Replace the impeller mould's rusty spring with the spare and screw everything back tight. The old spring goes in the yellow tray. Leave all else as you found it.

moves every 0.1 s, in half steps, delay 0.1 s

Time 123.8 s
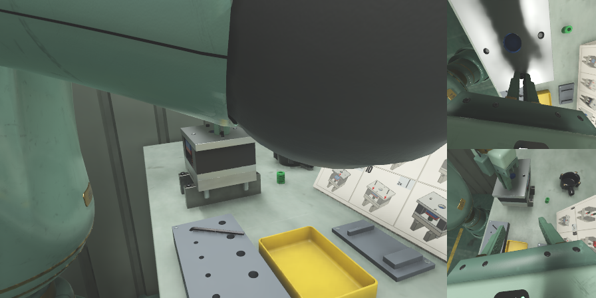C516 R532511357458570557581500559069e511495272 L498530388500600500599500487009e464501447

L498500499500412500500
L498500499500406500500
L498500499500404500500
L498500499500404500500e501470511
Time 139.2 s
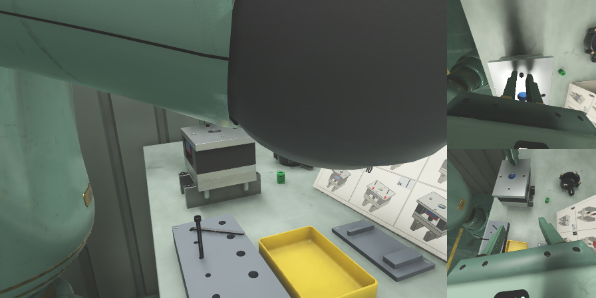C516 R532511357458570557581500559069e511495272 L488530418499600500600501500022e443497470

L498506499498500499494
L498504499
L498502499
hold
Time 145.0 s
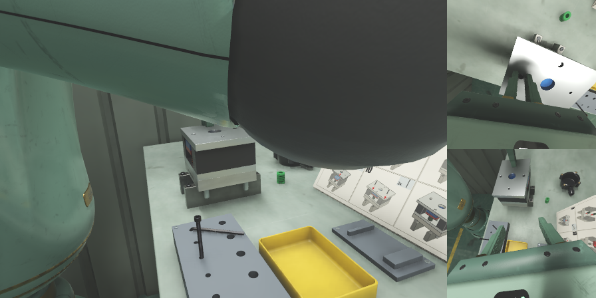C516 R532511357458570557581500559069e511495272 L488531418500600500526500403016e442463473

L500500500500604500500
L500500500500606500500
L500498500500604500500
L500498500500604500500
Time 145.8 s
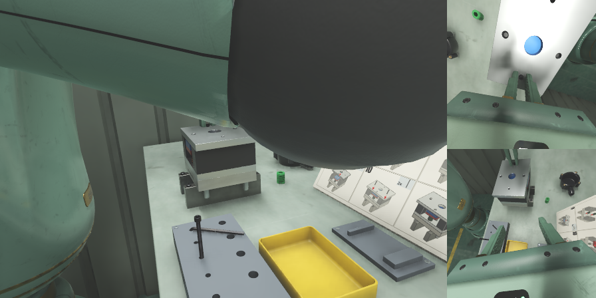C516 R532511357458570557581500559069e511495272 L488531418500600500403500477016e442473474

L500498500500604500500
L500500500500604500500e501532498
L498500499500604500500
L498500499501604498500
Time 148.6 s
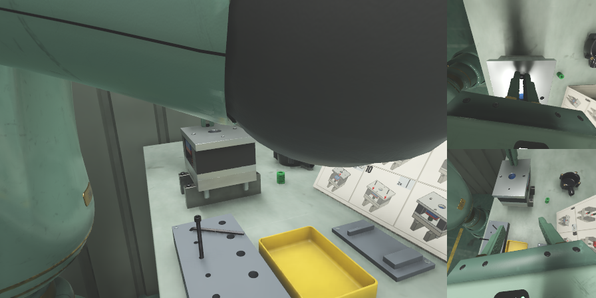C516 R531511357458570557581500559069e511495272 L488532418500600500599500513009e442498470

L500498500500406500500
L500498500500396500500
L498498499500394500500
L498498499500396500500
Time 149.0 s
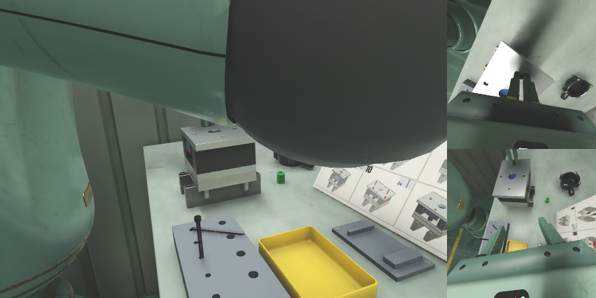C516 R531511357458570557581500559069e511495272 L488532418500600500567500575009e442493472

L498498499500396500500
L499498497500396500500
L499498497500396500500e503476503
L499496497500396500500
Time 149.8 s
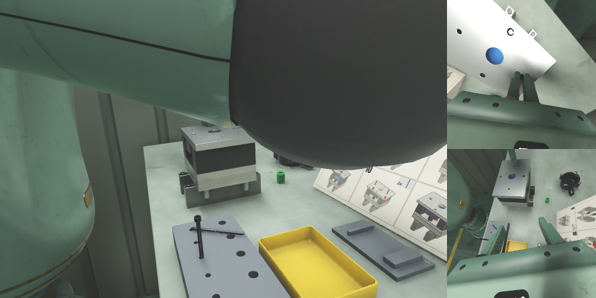C516 R531511357458570557581500559069e511496272 L488531418500600500424500565009e442480474

L499498497500394500500
L499498497500394500500
L499498497498396499500
L499498496498396499500
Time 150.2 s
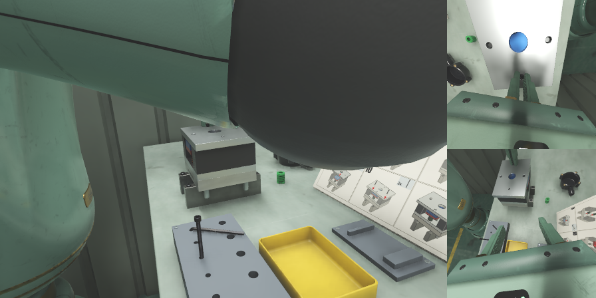C516 R531511357458570557581500559069e511496272 L488531418500600501400500490009e442474474

L499498496500396500500
L501498496500396500500
L501498496498396499500
L501498498498396499500e499484497
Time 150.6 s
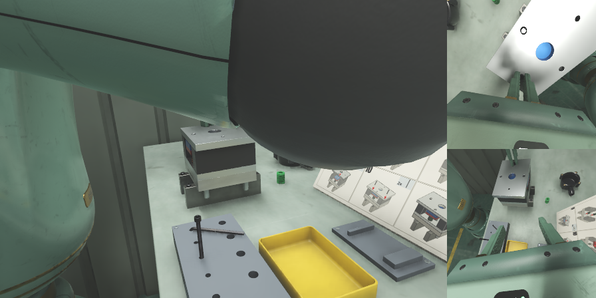C516 R531511357458570557581500559069e511496272 L488531418500600501438500422009e442468474

L499498497500396500500
L499498497500396500500
L501498498500394500500
L501498498500394500500
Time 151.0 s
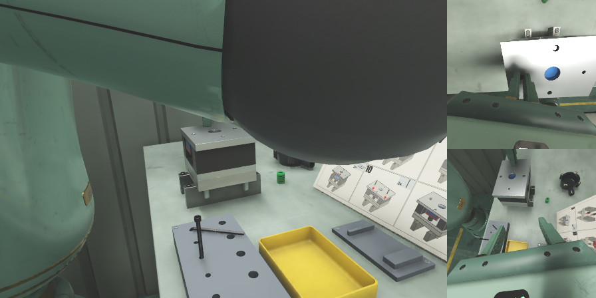C516 R531511357458570557581500559069e511495272 L488531418500600500512500401009e442464473

L501496498500396500500
L501496498500396500500
L501498498501400498500
L501498498501418498500
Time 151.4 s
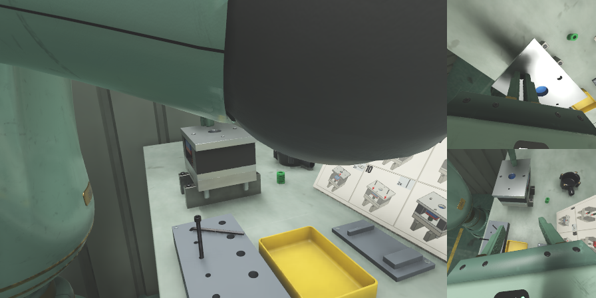C516 R531511357458570557581500559069e511495272 L488531418499600500580501440009e443458471

L499498497500440500500
L499498497498468499500
hold
L498498499500500500500
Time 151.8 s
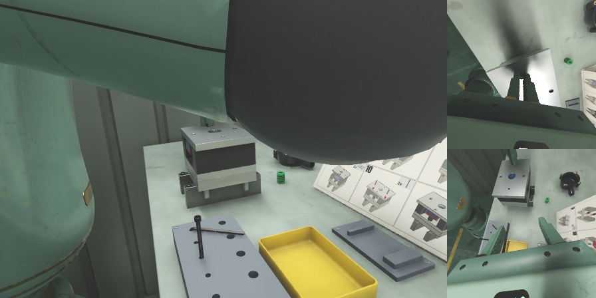C516 R532511357458570557581500559069e511495272 L488531418500600500596500473009e443454470

hold
L498498499500500500515
L499498497500500500507
hold
L500498500
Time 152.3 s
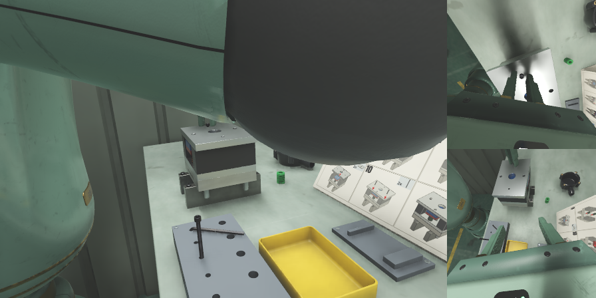C516 R532511357458570557581500559069e511495272 L488531418500600500596500473016e443454470

L499498502500504500500
L499500502500522500500
L498500499500546500500
L500500500500574500500
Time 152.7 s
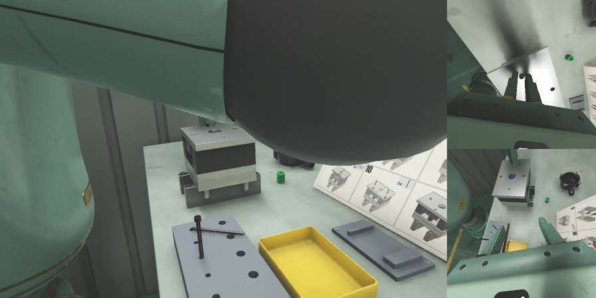C516 R532511357458570557581500559069e511495272 L488531418500600500592500462016e443455471

L498500499500594500500
L498498499500602500500
L500498500500604500500
L500498500500606500500
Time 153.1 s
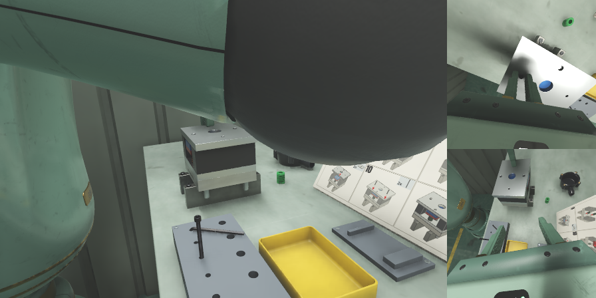C516 R531511357458570557581500559069e511495272 L488531418500600500536500407016e442461472

L498500499500604500500
L498500499500604500500
L500500500500606500500
L500500500500604500500
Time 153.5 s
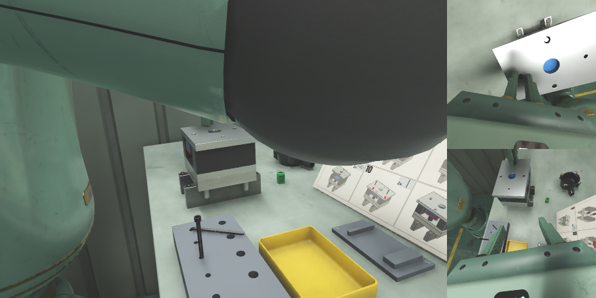C516 R532511357458570557581500559069e511495272 L488531418500600500467500406016e442465473

L498500499500604500500
L498498499500606500500
L500500500501606498500
L500500500501604498500
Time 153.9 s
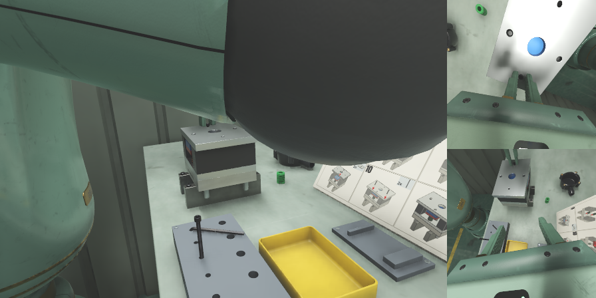C516 R532511357458570557581500559069e511495272 L488531418500600500405500467016e442472474

L500500500500604500500
L498500499500604500500e500532500
L498500499500604500500
L498500499500606500500
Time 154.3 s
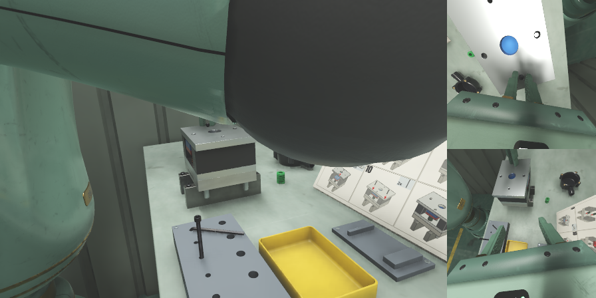C516 R532511357458570557581500559069e511495272 L488531418500600500406500535016e442476474

L498498499500606500500
L498498499500604500500
L500500500501604498500
L500500500501604498500
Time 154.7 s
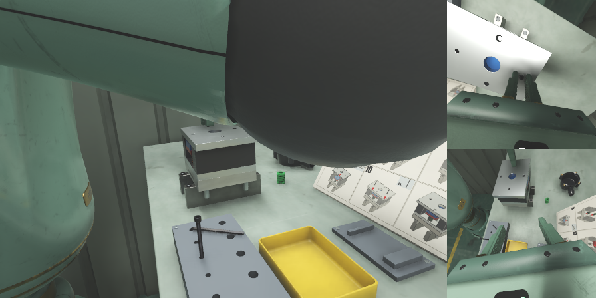C516 R532511357458570557581500559069e511495272 L488531418500600500470500595016e442483474

L500500500500604500500
L499500497500604500500
L499498497500606500500e502534492
L498498499500604500500
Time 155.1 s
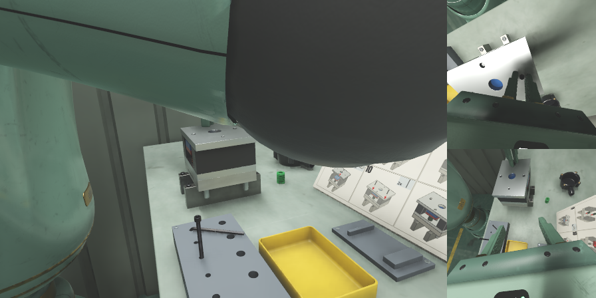C516 R532511357458570557581500559069e511495272 L488531418500600500539500592016e442488473

L500500500500604500500
L500500500500604500500
L498500499500600500500
L500498500500582500500
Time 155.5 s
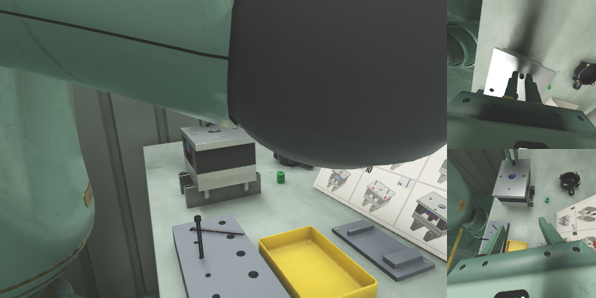C516 R532511357458570557581500559069e511495272 L488531418500600500593500537016e442494471

L500498500500560500500
L498500499500532500500
hold
hold
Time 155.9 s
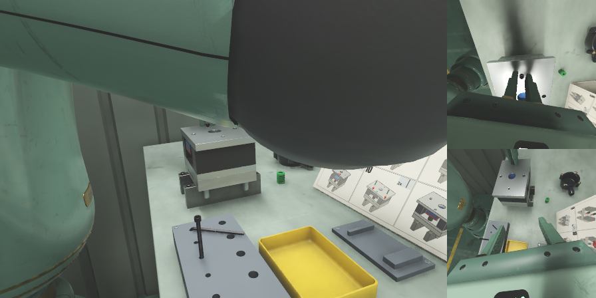C516 R532511357458570557581500559069e511495272 L488531418500600500600500500016e442498470

L500498500
L500498500500500500484
hold
hold
hold
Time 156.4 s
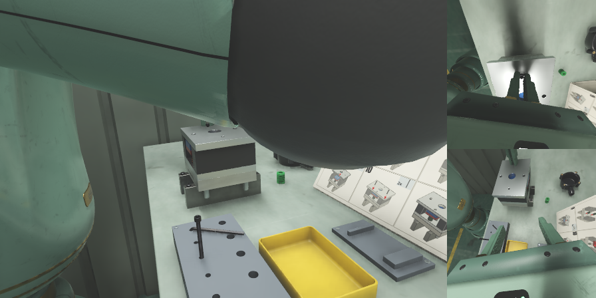C516 R532511357458570557581500559069e511495272 L488531418500600500600500500009e442498470

L498500499500496500500
L498500499500478500500
L498500499500454500500e499492502
L498500499500426500500
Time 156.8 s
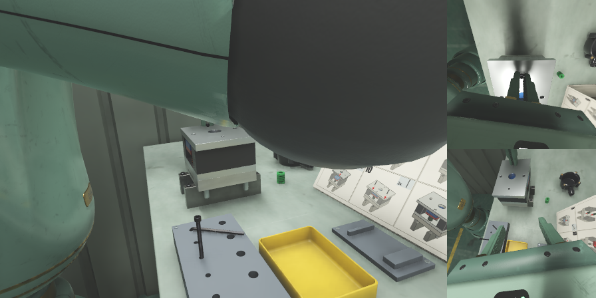C516 R532511357458570557581500559069e511495272 L488531418500600500598500518009e442497470

L498500499500406500500
L498500499500396500500
L498500499502394501500
L498500499499396502500
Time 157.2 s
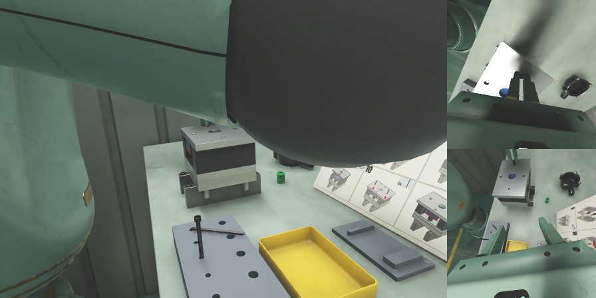C516 R532511357458570557581500559069e511495272 L488531418500600500559500581009e442490472

L498500499500396500500e500478506
L498500499500394500500
L499500497500396500500
L499500497500396500500
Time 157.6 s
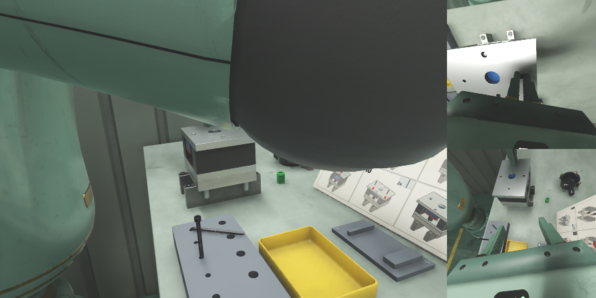C516 R532511357458570557581500559069e511496272 L488531418500600500493500600009e442486473

L499500497499396502500
L499500497499396502500
L497500497500396500500
L497500497498394499500
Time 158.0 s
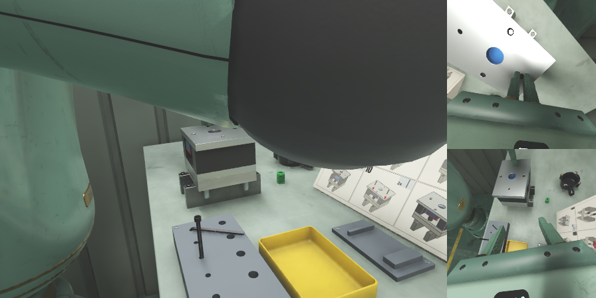C516 R531511357458570557581500559069e511495272 L488531418500600501418500557009e442478474

L497500497498394499500
L499500497500396500500
L499500496499396502500
L499500496500396500500
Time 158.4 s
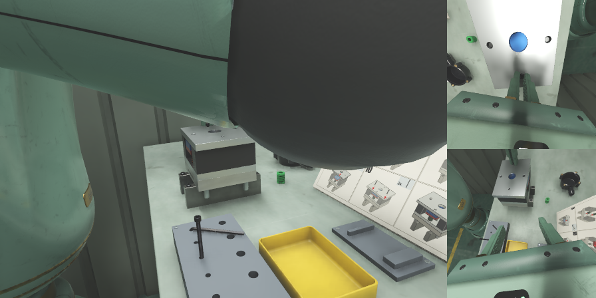C516 R531511357458570557581500559069e511496272 L488531418500600500402500480009e442472474

L499500496500396500500
L499500496498396499500
L501500496498394499500e501484498
L501500496498394499500
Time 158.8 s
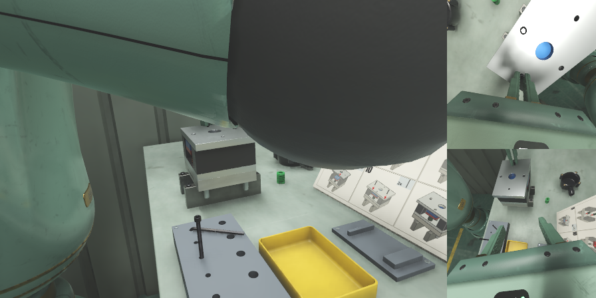C516 R531511357458570557581500559069e511496272 L488531418500600501438500422009e442468474

L501500496498396499500
L501500496500396500500
L501500498500396500500
L501500498500396500500
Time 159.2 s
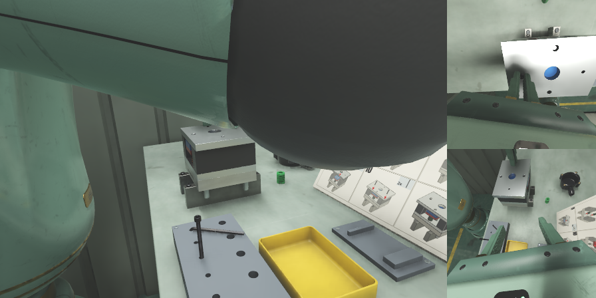C516 R531511357458570557581500559069e511496272 L488531418499600500522500403009e442462473

L501500498501396498500
L501500498501396498500
L501500498498398499500
L500500500498416499500
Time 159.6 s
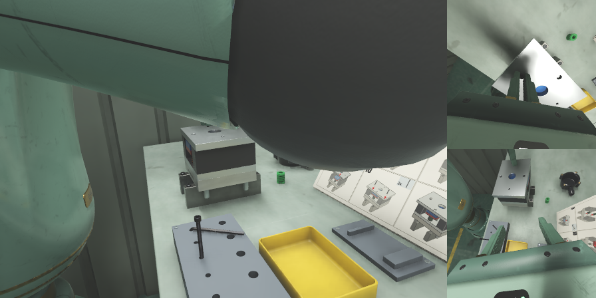C516 R531511357458570557581500559069e511496272 L488531418500600500580500440009e443457471

L498500499500442500500
L498500499500470500500
L498500499500490500500
hold
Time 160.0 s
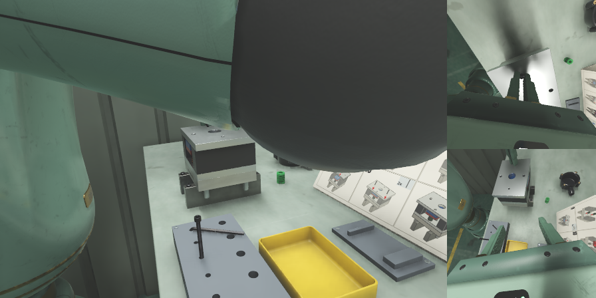C516 R532511357458570557581500559069e511496272 L488531418500600500596500473009e442454470

hold
L498500499500500500514
L498500499500500500507
hold
hold
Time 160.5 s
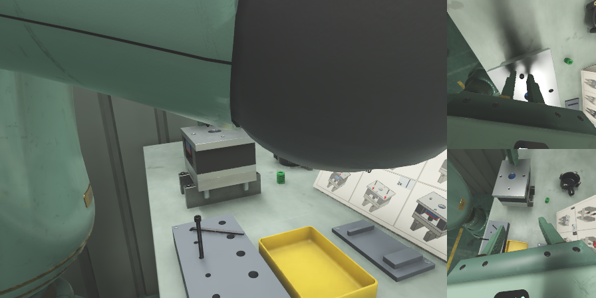C516 R532511357458570557581500559069e511496272 L488531418500600500596500473019e443454470

L500500500500504500500
L500500500500522500500
L500498500500546500500
L500498500500574500500
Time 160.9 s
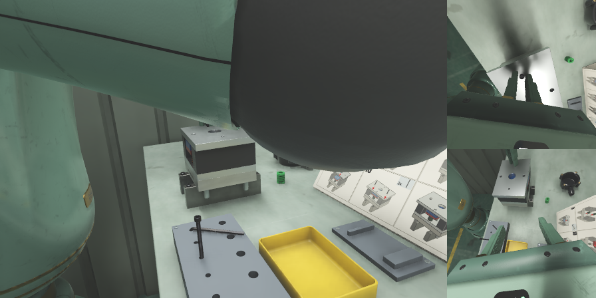C516 R532511357458570557581500559069e511496272 L488531418500600500594500466016e443454471

L500498500500594500500
L498500499500602500500
L498500499500606500500
L498500499501606498500
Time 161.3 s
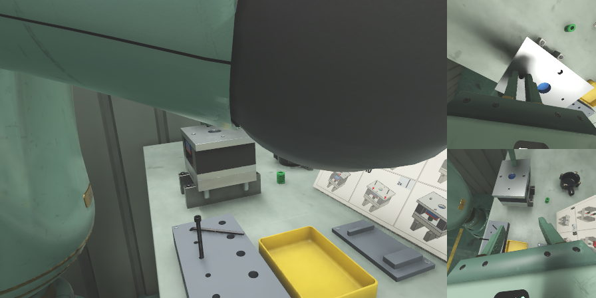C516 R532511357458570557581500559069e511496272 L488531418500600500554500416016e442459472

L500500500500604500500
L500500500500604500500
L500500500500604500500
L498500499500604500500
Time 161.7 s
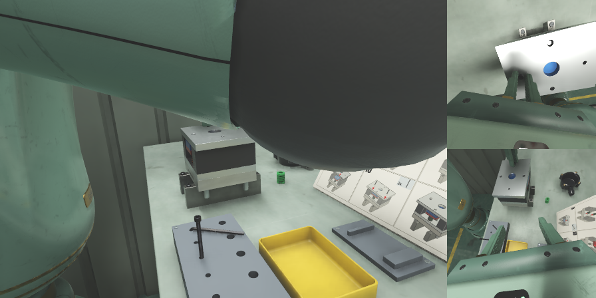C516 R532511357458570557581500559069e511496272 L488531418500600500467500406016e442466473

L498500499500604500500
L498500499500604500500
L500498500500606500500
L500498500501606498500
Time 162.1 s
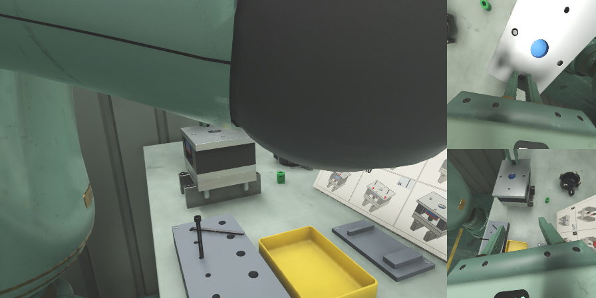C516 R532511357458570557581500559069e511496272 L488531418500600500409499458016e442472474

L497500501501604498500
L497500501500604500500
L498500499500604500500
L501500498500604500500
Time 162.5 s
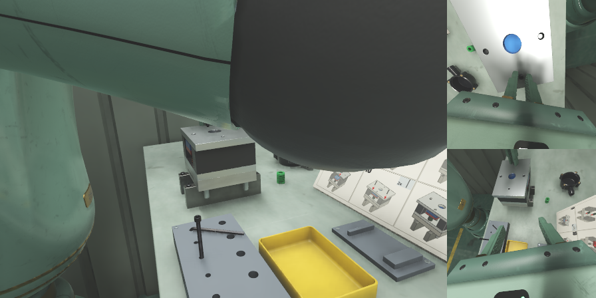C516 R531511357458570557581500559069e511496272 L488531418500600500403500526016e442476474

L500500500500606500500e501532496
L500500500501606498500
L498500499501604498500
L498498499500604500500
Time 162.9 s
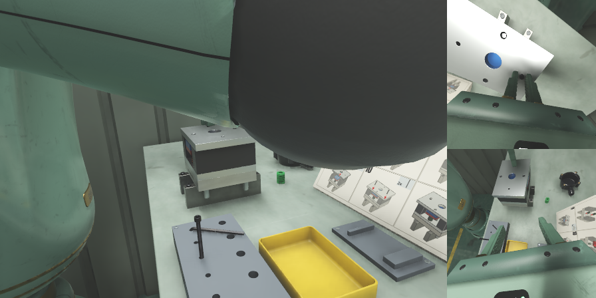C516 R532511357458570557581500559069e511495272 L488531418500600500461500592016e442483474

L500498500500604500500
L500500500500604500500
L498500499500604500500
L498500499500604500500e501534492
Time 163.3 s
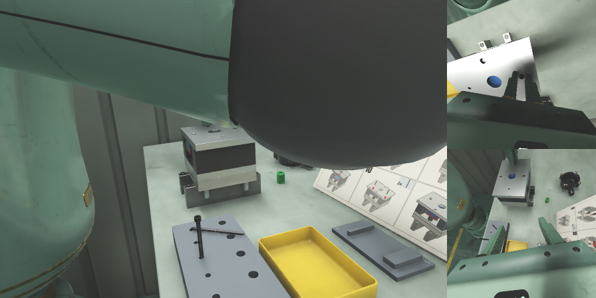C516 R532511357458570557581500559069e511495272 L488531418500600500529500596016e442487473

L498500499500604500500
L498500499500606500500
L500500500500602500500
L499500497500582500500
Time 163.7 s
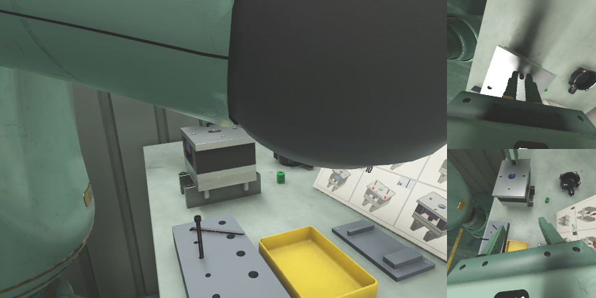C516 R532511357458570557581500559069e511495272 L488531418500600500593500537016e442496471

L499498497500558500500
L500498500501532498500
hold
L498500499500500500500
